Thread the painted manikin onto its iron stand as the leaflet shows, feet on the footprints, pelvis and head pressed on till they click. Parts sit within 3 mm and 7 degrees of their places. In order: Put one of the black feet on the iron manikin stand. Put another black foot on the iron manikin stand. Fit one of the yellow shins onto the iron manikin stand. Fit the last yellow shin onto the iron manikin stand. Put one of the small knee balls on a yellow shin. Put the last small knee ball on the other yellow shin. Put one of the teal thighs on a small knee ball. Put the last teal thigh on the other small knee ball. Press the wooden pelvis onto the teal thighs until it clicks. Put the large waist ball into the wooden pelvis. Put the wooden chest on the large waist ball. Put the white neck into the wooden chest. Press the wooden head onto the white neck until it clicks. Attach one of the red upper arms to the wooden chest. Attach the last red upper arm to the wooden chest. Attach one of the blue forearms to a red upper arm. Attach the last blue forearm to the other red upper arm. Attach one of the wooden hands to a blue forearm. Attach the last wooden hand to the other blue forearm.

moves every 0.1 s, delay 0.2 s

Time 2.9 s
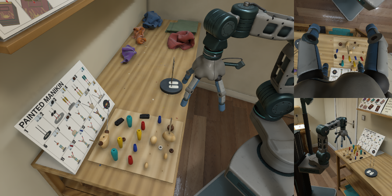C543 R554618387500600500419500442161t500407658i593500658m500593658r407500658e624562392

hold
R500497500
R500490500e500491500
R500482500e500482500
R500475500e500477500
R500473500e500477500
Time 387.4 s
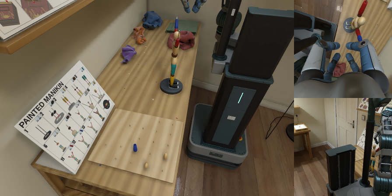C543 R559580504500599489426507567032t500474657i526500657m500526657r475500657e615547544

R512498498506495500500
R509499499504497499500
R506500499502498499500
hold
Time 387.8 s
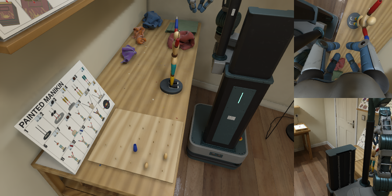C543 R564579504500600498421501561032t500474657i526500657m500526657r475500657e616546544

hold
R500500500500500500500
hold
hold
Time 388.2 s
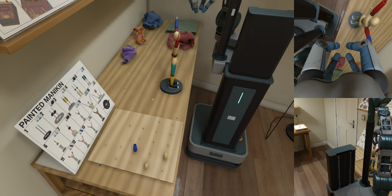C543 R566579504500600500420500560032t500474657i526500657m500526657r475500657e617546544

hold
B497500500
B491500500
B485500500
B479500501
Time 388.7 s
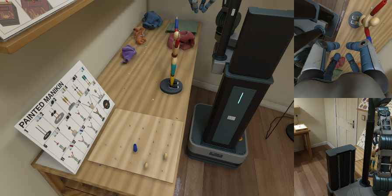C543 R566579503500600500420500560032t500474657i526500657m500526657r475500657e616546543

B473500501
B467500500
B462500500
B457500501
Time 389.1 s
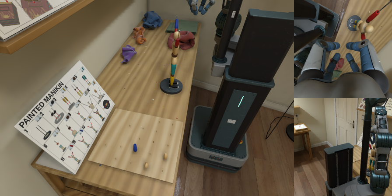C543 R563579495500600500420500560032t500474657i526500657m500526657r475500657e614546535

B452500501
B447500501
B443500501
B440500501
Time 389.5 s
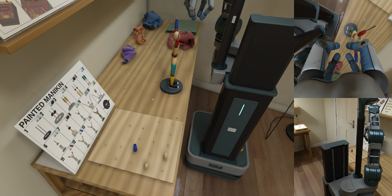C543 R558579477500600500420500559032t500474657i526500657m500526657r475500657e609546517

B436500501
B433500501
B431500501
B430500501
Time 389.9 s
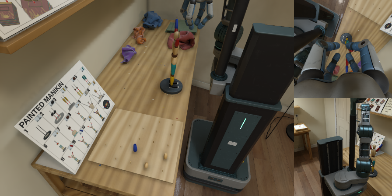C543 R551579451500600500419500559032t500474657i526500657m500526657r475500657e601546491

B429500501
B428500501
B428500501
B428500501
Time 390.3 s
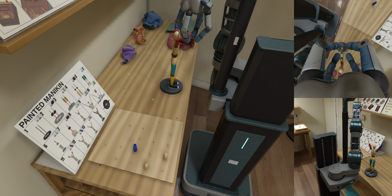C543 R542579421500600500419500559032t500474657i526500657m500526657r475500657e593546461

B429500501
B431500501
B433500501
B436500501
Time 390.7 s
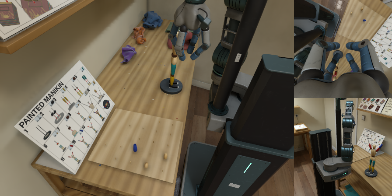C543 R534579390500600500419500559032t500474657i526500657m500526657r475500657e584546430

B439500501
B442500501
B446500500
B451500500
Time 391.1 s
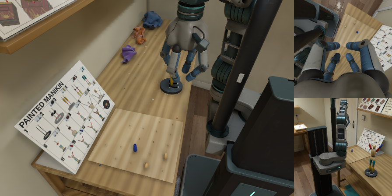C543 R526579362500600500419500559032t500474657i526500657m500526657r475500657e576546403

B455500501
B460500501
B466500501
B472500500
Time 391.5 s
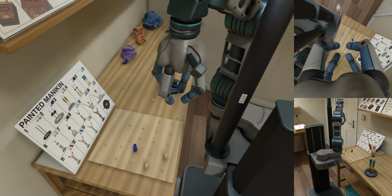C543 R520579340500600500419500558032t500474657i526500657m500526657r475500657e570546381

B477500500
B483500500
B490500500
B496500500
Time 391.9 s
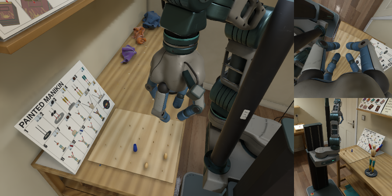C543 R517579327500600500419500558032t500474657i526500657m500526657r475500657e567546368

hold
hold
hold
R499502502500499500500
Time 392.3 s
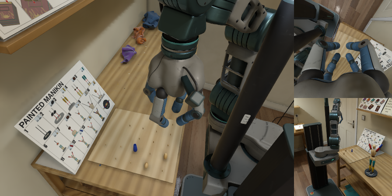C543 R516579325500600500419500558032t500474657i526500657m500526657r475500657e566546366

R498504504500498500500
R497509506500497500500
R495515508500495500500
R493521512500493501500
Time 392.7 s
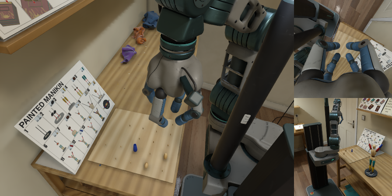C543 R515581326500600500418500557032t500474657i526500657m500526657r475500657e566546366

R492526515499492501500
R491531517499490501500
R489535517499489501500
R489534516500489501500
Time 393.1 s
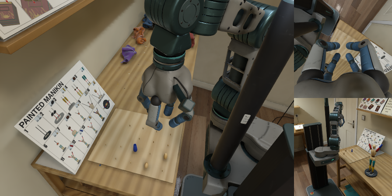C543 R512590331500600500412500548032t500474657i526500657m500526657r475500657e569546370

R490530515500490501500
R491529514499490501500
R491535517499489501500
R490542521499488501500
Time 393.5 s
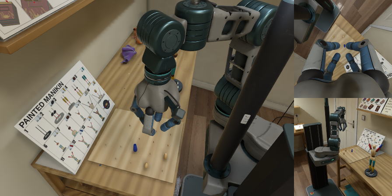C543 R507604338499600499406499533032t500474657i526500657m500526657r475500658e570546374

R487544523499487501500
R485544524500486501500
R484544524500486501500
R485543524499486501500
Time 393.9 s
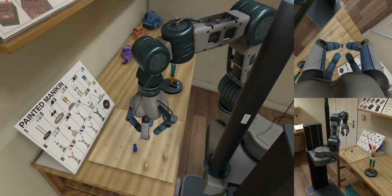C543 R502622346499600498401499515032t500474657i526500657m500526657r475500658e569548377

R485543524499486502500
R485543523500487502500
R487540522500488501500e483515506
R488536520500489501500
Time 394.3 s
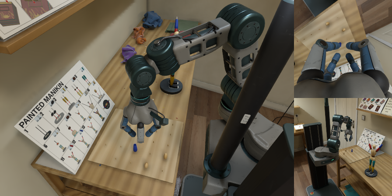C543 R496641356498600496400498494033t500474657i526500657m500526657r475500658e563551378

R491529516499489502500
R492525512499489502500
R495526509500493501500
R497530509
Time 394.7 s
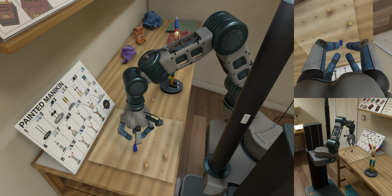C543 R491655364498600495403497478033t500474657i526500657m500526657r475500657e556557380

R498530506
R498527503
R498522500
R499519499
